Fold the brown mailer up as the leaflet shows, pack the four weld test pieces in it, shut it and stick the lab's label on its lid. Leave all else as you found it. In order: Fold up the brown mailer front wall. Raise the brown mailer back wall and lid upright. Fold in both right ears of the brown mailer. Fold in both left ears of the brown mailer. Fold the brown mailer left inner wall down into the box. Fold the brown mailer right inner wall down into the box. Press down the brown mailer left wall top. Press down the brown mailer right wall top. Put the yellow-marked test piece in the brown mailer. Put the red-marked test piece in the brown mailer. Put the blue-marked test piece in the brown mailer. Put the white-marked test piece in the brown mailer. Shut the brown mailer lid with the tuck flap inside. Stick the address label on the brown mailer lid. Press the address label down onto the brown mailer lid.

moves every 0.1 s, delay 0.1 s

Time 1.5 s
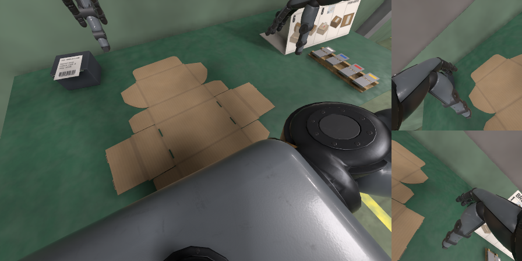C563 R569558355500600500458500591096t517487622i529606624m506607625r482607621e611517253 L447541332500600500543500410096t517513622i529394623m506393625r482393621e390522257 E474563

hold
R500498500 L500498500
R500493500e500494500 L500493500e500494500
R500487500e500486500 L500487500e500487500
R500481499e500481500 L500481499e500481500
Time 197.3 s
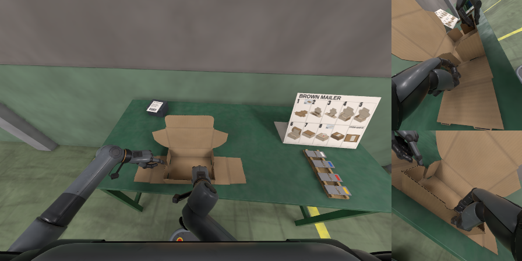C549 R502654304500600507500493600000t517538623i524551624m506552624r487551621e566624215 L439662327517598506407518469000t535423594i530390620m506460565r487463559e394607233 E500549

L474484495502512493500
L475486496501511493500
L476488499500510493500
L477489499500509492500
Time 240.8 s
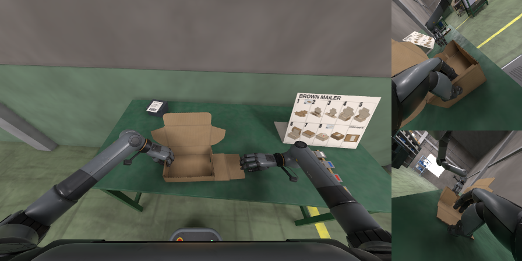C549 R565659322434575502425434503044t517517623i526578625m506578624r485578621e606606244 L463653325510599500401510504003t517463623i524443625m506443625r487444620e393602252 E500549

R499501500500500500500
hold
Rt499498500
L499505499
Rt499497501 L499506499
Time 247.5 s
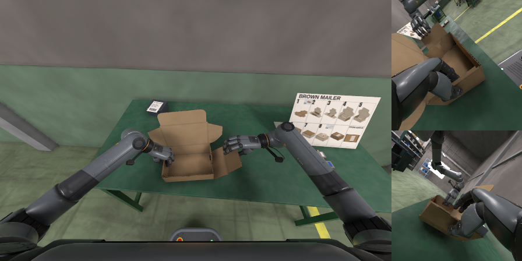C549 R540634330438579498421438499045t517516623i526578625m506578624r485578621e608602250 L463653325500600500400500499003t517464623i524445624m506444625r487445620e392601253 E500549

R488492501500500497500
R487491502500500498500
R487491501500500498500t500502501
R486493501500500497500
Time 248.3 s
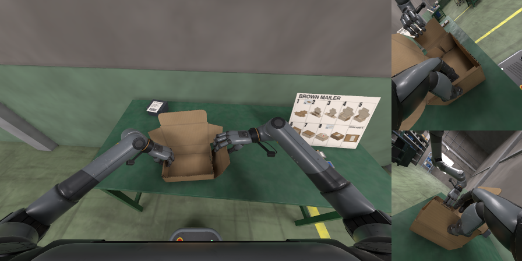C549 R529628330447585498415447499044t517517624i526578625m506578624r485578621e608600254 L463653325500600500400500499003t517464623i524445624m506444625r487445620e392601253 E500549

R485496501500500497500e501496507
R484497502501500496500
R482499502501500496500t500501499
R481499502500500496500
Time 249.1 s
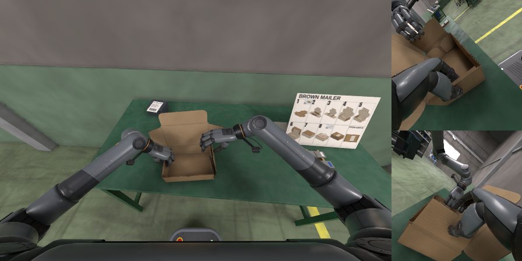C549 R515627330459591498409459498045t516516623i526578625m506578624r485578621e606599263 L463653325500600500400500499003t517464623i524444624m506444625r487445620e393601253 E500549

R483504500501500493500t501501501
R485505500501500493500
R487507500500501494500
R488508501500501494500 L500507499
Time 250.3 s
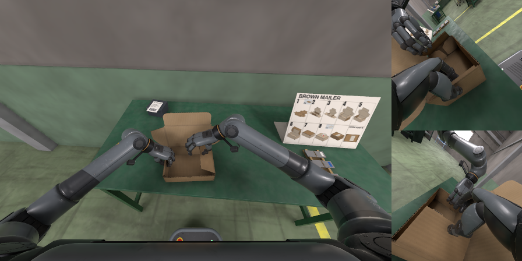C549 R503633330479598499402479498044t517517623i526578625m506578624r485578621e600598273 L463653325500600500400500499003t517463623i524443624m506443625r487443620e392601254 E500549

R497503501500500499500t499502500
R496505501500499498500
R496506501500499497500
R496506501500499497500
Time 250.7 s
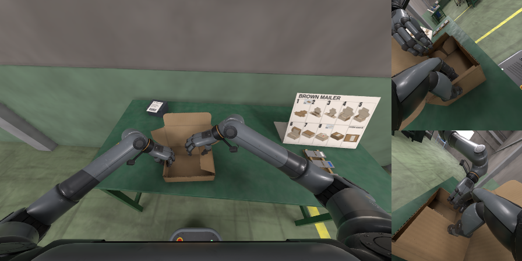C549 R502634330481598499402481498044t517517623i526578625m506578624r485578621e599598274 L463653325500600500400500499003t517463623i524443624m506443625r487443620e392601254 E500549

R495506501t499501500
R495505501500500498500
R496505501500500497500
R496506501500500497500t500501500
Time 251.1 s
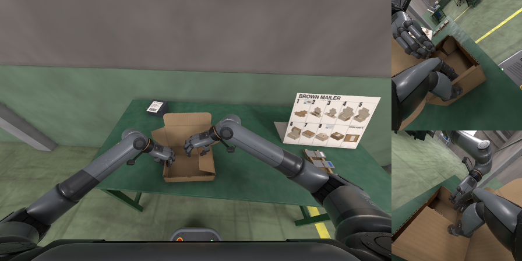C549 R501636330485599499401485497044t517517624i526578625m506578624r485578621e597598276 L463653325500600500400500499003t517463623i524443624m506443625r487443620e392601254 E500549

R496506501500500498500
R497506501500500498500t499500500
R497506501500500498500t499500500
R496506501500500497500t500499500
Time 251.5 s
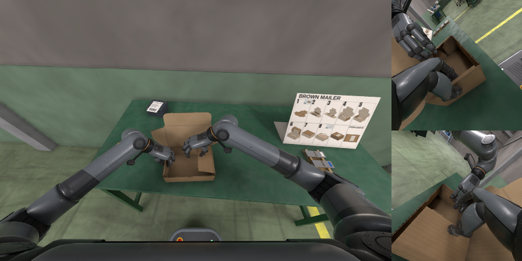C549 R500638330489599499401489497044t517517624i526578625m506578624r485578621e596599277 L463653325500600500400500499003t517463623i524443624m506443625r487443620e393601254 E500549

R496506501
R497506500500500498500
R497507500500500498500
R498507500500500498500
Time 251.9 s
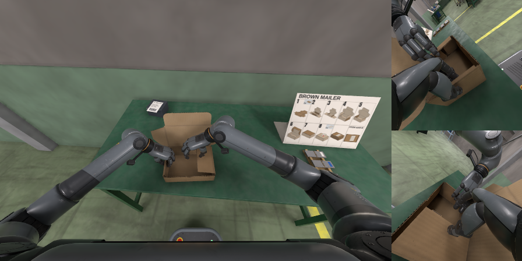C549 R499640329493600499400493497045t516516624i526578625m506578624r485578621e594599278 L463653325500600500400500499003t517463623i524443624m506443625r487443620e393601254 E500549

R498506501500500498500
R498506501500500498500t501501500
R498507500500500498500
R498507500500500498500
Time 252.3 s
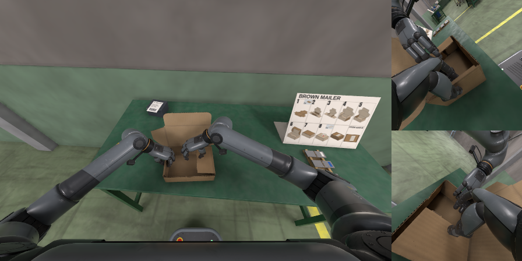C549 R498643329496600500400496497045t516516624i526578625m506578624r485578621e593599279 L463653325500600500400500499003t517463623i524443624m506443625r487443620e393601254 E500549

R499507501
R499507501500500499500
R500507501500500499500
R500507501500500499500
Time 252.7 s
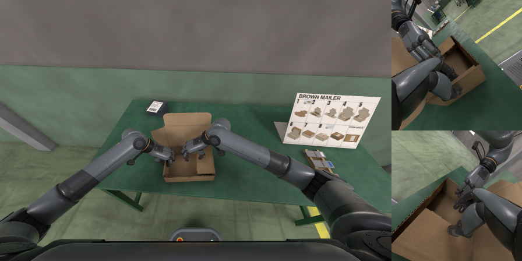C549 R498646329498600500400498497045t517516624i526578625m506578624r485578621e592600279 L463653325500600500400500499003t517463623i524443624m506443625r487443620e393601254 E500549

R500507501500500498500
R500507501 Lt505473488i499516493m500508496r500503499
R499507501500500499500
R498507501500500499500
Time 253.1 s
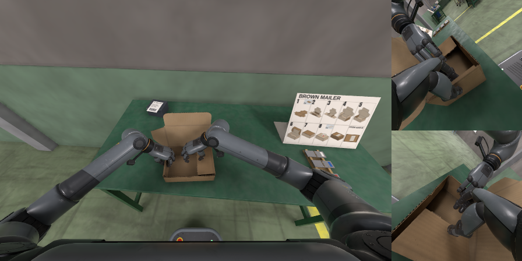C549 R498648329500600500400500497045t517516624i526578625m506578624r485578621e592600279 L463653325500600500400500499003t517463623i524443624m506443624r487443620e393601254 E500549

R498506501500500498500
R499506501500500498500
R498507501
R498507501500500499500
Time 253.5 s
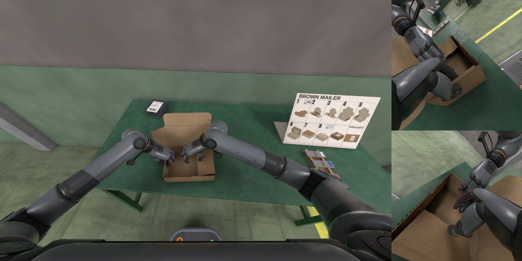C549 R498650329503600500400503497045t517516624i526578625m506578624r485578621e591601279 L463653325500600500400500499003t517463623i524443624m506443624r487443620e393601254 E500549

R500507501500500498500
R501507501
R501507501500500499500
R501507501500500499500
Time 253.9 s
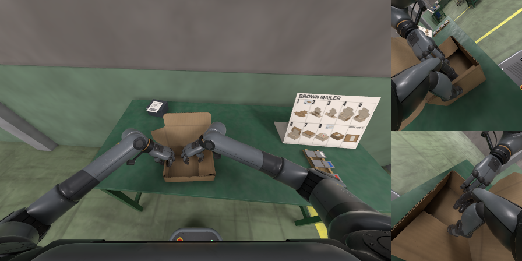C549 R498653329505600500400505497045t517517623i526578625m506578624r485578621e590601280 L463653325500600500400500499003t517463623i524443624m506443624r487443620e393601254 E500549

R501507501500500499500t499499500
R501506501500500498500
R502506501
R502505501500500499500
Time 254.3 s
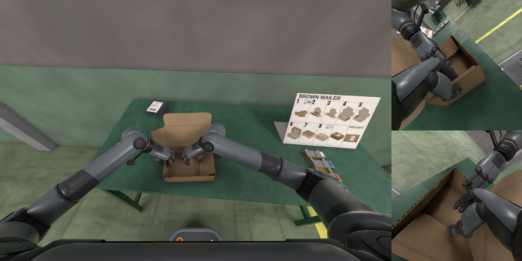C549 R499655329508600500400508497044t517517623i526578625m506578624r485578621e589601280 L463653325500600500400500499003t517463623i524443624m506443624r487443620e393601254 E500549

R503505501500500499500
R503505501500500498500
R503506501500500498500
R503505502500500498500t500498501
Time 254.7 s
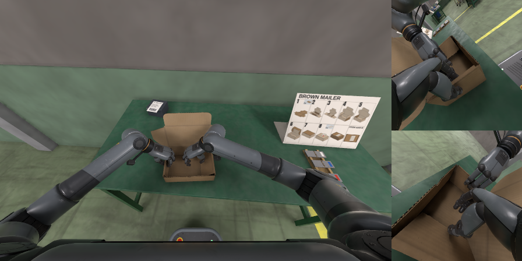C549 R500657329510599500401510497044t516517623i526578625m506578624r485578621e589601280 L463653325500600500400500499003t517463623i524443624m506443624r487443620e393601254 E500549

R504505502 L498507499
R504505501500500499500
R504505501500500498500t500497500
R504504501
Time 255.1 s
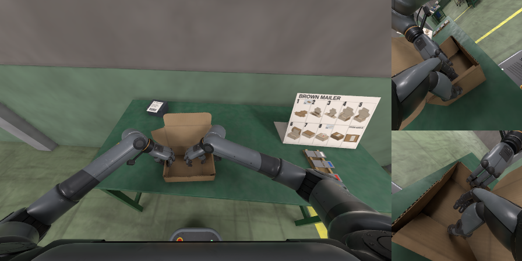C549 R502659330512599500401512497044t517517624i526578625m506578624r485578621e590601280 L463653325500600500400500499003t517463623i524443624m506443624r487443620e393601254 E500549

R504504501500500499500
hold
hold
hold
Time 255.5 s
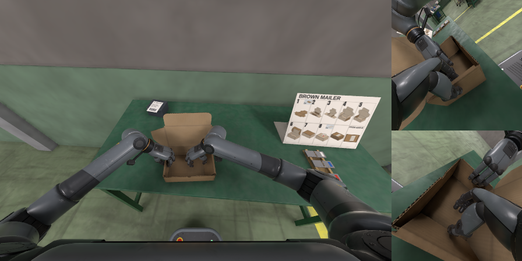C549 R503660330514599500401514497045t517516624i526578625m506578624r485578621e590601279 L463653325500600500400500499003t517463623i524443624m506443624r487443620e393601254 E500549

R496497501500500502500t500501500i500497500m500497501r500498500
R493492500500501503500t500505499m500499500
R494487500499501504500t501512498i499493499m500497500
R498483500499500504500t501518497i499490499m500495499
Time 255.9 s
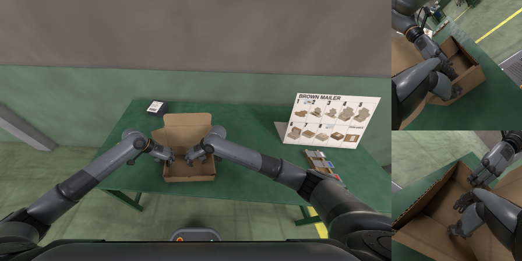C549 R502658329511599500401511498040t517519623i526575625m506576625r485576621e590601279 L463653325500600500400500499003t517463623i524443624m506443624r487443620e393601254 E500549

R501482500500500503500t500497501i500501500m500499500
R501482500500500503500t499490501
R505481501500500504500t499484502
R509480501500500504500t499489501
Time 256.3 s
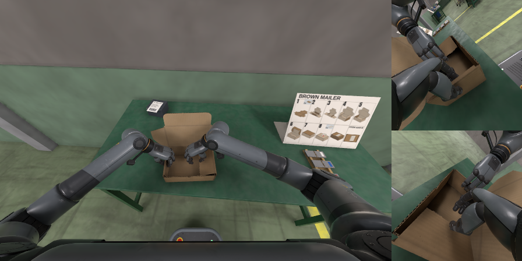C549 R502649329506600500400506498036t517522623i526574625m506575624r485576621e594599278 L463653325500600500400500499003t517463623i524443624m506443624r487443620e393601254 E500549

R512480499499500503500
R514481499499500503500t500496500
R520487500t501501500
R527492500t501504500
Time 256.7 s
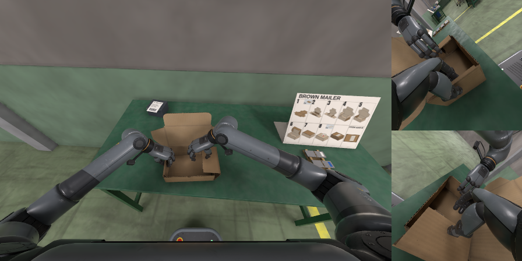C549 R508641329500600500400500498045t516513624i526575625m506575624r485576621e601596275 L463653325500600500400500499003t517463623i524443624m506443624r487443620e393601254 E500549

R530495500t500505500
R527496501
R516498502
hold
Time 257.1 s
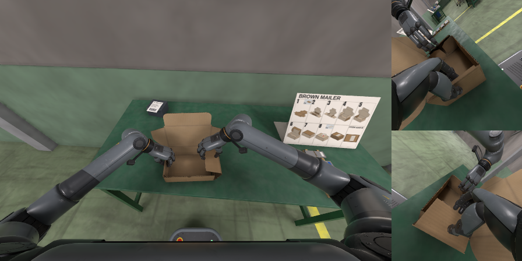C549 R520638328500600500400500498041t517518624i526575625m506575624r485576621e607592271 L463653325500600500400500499003t517463623i524443624m506443624r487443620e392601254 E500549

R500501501
hold
hold
hold
R499501501
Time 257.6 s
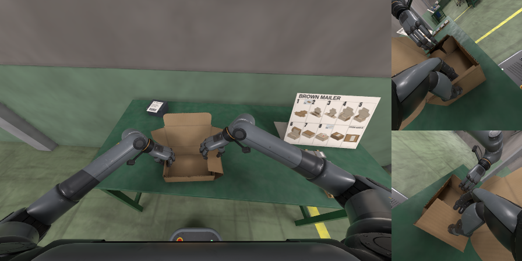C549 R520638328500600500400500498041t516518624i526575625m506575624r485576621e607592270 L463653325500600500400500499003t517463623i524443624m506443624r487443620e393601254 E500549

R499502502
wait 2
R499500501
hold
R502500501500500503500
